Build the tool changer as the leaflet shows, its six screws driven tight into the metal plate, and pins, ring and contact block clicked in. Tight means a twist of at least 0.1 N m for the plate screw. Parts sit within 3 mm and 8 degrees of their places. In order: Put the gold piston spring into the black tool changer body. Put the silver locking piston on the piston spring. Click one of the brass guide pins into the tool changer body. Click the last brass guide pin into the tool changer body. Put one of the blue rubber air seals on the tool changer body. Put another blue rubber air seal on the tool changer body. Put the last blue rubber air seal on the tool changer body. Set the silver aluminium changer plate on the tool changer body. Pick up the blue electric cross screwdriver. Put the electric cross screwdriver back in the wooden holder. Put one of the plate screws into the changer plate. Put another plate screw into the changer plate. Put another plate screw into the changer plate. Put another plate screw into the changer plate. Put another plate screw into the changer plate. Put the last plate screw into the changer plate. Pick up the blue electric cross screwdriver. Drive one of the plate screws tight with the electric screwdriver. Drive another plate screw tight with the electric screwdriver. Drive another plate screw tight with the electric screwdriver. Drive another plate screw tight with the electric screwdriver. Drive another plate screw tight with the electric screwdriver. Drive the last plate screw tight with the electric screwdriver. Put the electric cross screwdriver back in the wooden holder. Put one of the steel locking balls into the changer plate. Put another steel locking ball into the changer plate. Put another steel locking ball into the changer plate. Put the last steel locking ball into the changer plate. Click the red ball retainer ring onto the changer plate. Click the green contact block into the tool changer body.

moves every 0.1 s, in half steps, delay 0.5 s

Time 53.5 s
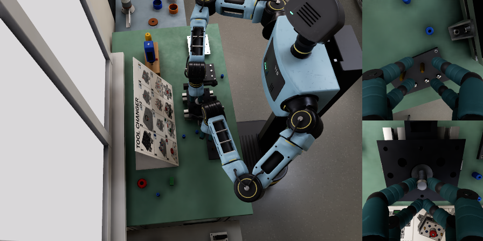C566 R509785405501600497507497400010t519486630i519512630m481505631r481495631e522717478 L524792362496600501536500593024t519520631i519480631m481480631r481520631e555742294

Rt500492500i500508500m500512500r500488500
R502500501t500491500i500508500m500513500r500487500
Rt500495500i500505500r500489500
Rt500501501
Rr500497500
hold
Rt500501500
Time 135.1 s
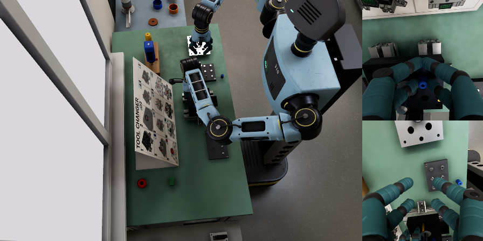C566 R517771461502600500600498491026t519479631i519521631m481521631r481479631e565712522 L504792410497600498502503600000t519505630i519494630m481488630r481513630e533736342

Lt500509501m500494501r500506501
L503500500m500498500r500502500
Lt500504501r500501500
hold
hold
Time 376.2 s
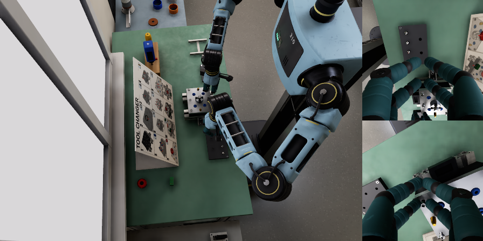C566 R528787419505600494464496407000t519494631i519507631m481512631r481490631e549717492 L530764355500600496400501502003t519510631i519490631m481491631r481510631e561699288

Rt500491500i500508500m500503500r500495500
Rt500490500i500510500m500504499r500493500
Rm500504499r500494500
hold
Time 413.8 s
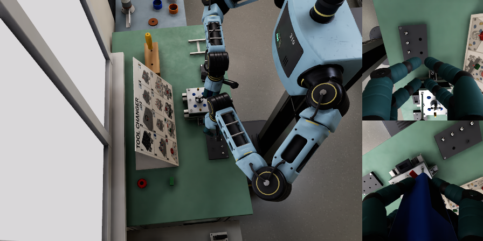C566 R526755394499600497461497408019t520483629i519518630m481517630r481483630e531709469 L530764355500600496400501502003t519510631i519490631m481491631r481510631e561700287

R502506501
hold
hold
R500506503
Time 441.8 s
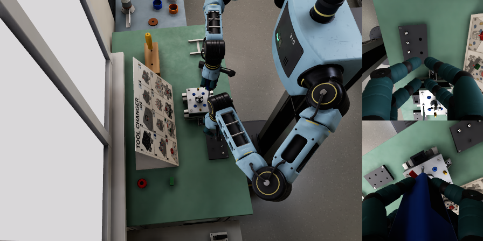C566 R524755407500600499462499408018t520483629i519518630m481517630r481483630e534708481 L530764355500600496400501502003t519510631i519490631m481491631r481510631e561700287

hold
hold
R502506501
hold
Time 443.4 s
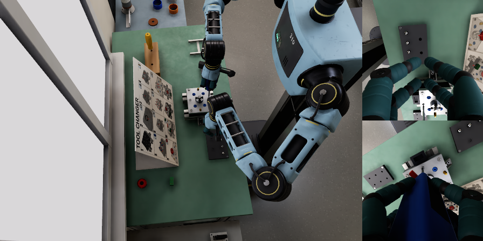C566 R524755407500600499462499408018t520483629i519518630m481517630r481483630e534708481 L530764355500600496400501502003t519510631i519490631m481491631r481510631e561700287

hold
R502506501
hold
hold
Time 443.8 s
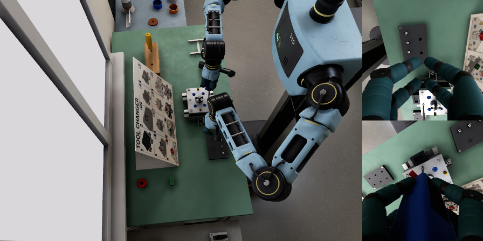C566 R524755407500600499462499408018t520483629i519518630m481517630r481483630e534708481 L530764355500600496400500502003t519510631i519490631m481491631r481510631e561700287

hold
R503506502
hold
hold
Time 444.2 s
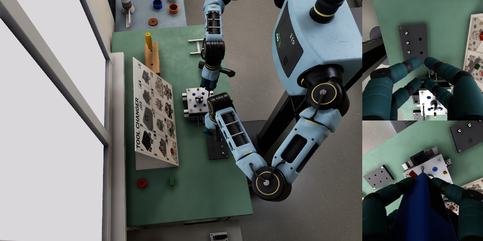C566 R524755407500600499462499408018t520483629i519518630m481517630r481483630e534708481 L530764355500600496400500502003t519510631i519490631m481491631r481510631e561700287

R502506501
hold
R502506501
hold
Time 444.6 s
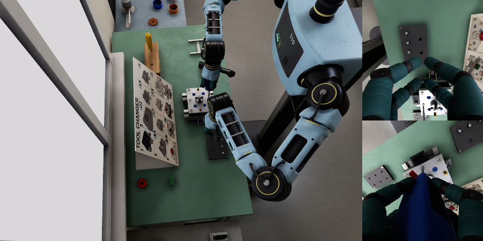C566 R524755407500600499462499408018t520483629i519518630m481517630r481483630e534708481 L530764355500600496400501502003t519510631i519490631m481491631r481510631e561700287

hold
hold
R502506501
hold
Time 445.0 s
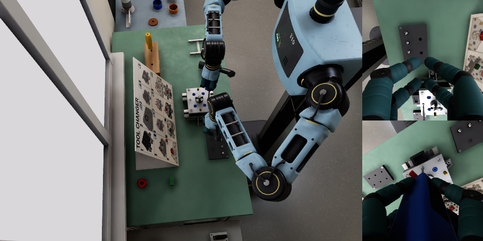C566 R524755407500600499462499408018t520483629i519518630m481517630r481483630e534708481 L530764355500600496400500502003t519510631i519490631m481491631r481510631e561700287

hold
R503506502
hold
hold
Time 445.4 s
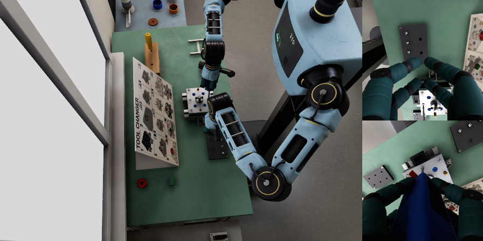C566 R524756407500600499462499408018t520483629i519518630m481517630r481483630e534708481 L530764355500600496400501502003t519510631i519490631m481491631r481510631e561700287

R502506501
hold
hold
R500506503
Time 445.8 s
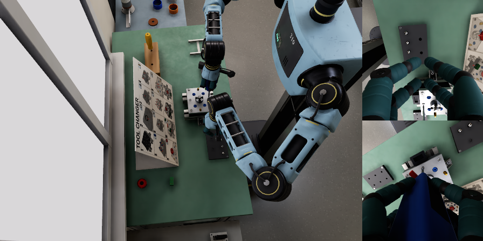C566 R524756407500600499462499408018t520483629i519518630m481517630r481483630e534708481 L530764355500600496400501502003t519510631i519490631m481491631r481510631e561700287

hold
hold
R502506501
hold
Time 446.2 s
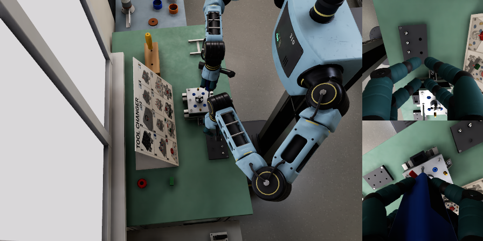C566 R524756407500600499462499407018t520483629i519518630m481517630r481483630e534708481 L530764355500600496400501502003t519510631i519490631m481491631r481510631e561700287

hold
hold
hold
R503506502
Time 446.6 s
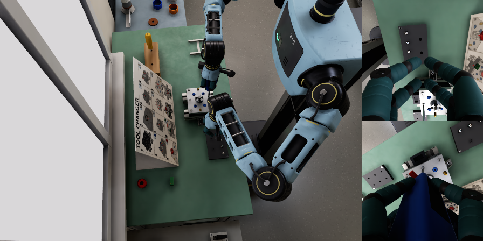C566 R524756407500600499462499407018t520483629i519518630m481517630r481483630e534708481 L530764355500600496400500502003t519510631i519490631m481491631r481510631e561700287

hold
R500504503
hold
hold
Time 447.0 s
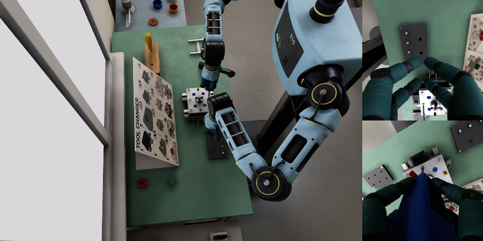C566 R524756407500600499462499407018t520483629i519518630m481517630r481483630e534708481 L530764355500600496400500502003t519510631i519490631m481491631r481510631e561700287

hold
hold
hold
R503506502
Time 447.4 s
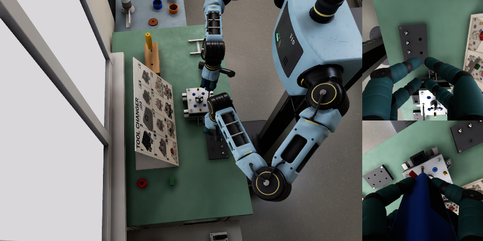C566 R524756407500600499462499407018t520483629i519518630m481517630r481483630e534708481 L530764355500600496400500502003t519510631i519490631m481491631r481510631e561700287

hold
R503506502
hold
R500504503
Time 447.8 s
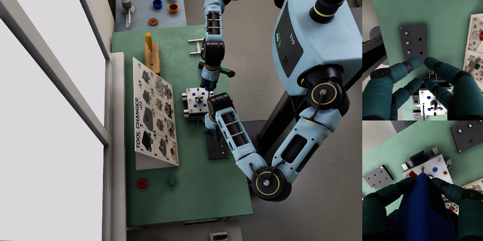C566 R524756407500600499462499407018t520483629i519518630m481517630r481483630e534708481 L530764355500600496400500502003t519510631i519490631m481491631r481510631e561700287

R500506503
hold
hold
R502504501
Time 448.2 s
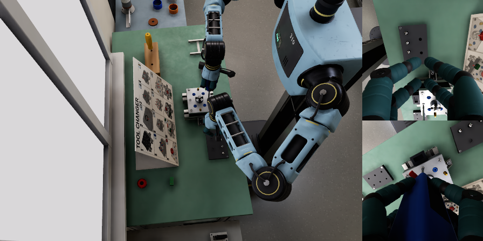C566 R524756407500600499463499407018t520483629i519518630m481517630r481483630e534708481 L530764355500600496400501502003t519510631i519490631m481491631r481510631e561700287

hold
hold
hold
hold
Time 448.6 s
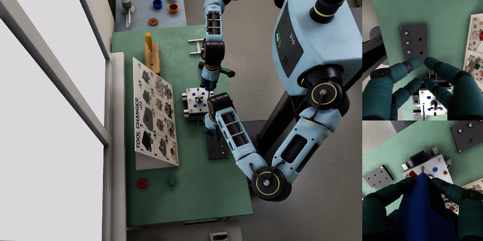C566 R524756407500600499462499407018t520483629i519518630m481517630r481483630e534708481 L530764355500600496400500502003t519510631i519490631m481491631r481510631e561700287

hold
R502506504
hold
hold
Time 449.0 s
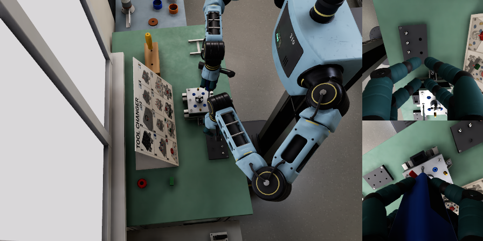C566 R524756407500600499462499407018t520483629i519518630m481517630r481483630e534708481 L530764355500600496400501502003t519510631i519490631m481491631r481510631e561700287

hold
R502504501
hold
hold
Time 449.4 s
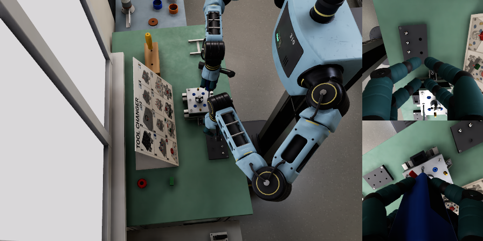C566 R524756407500600499462499407018t520483629i519518630m481517630r481483630e534708481 L530764355500600496400501502003t519510631i519490631m481491631r481510631e561700287

hold
hold
hold
hold
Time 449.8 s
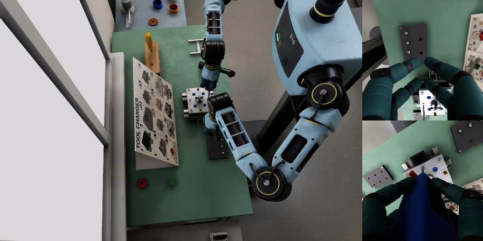C566 R524756407500600499462499407018t520483629i519518630m481517630r481483630e534708481 L530764355500600496400501502003t519510631i519490631m481491631r481510631e561700287

R502502501
hold
R502504501
hold
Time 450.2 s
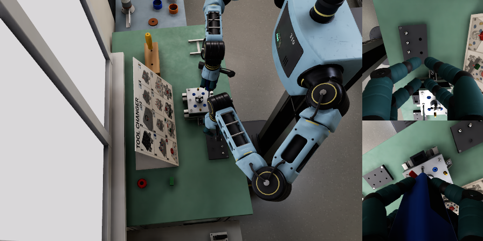C566 R524756407500600499462499407018t520483629i519518630m481517630r481483630e534708481 L530764355500600496400500502003t519510631i519490631m481491631r481510631e561700287

hold
hold
hold
hold
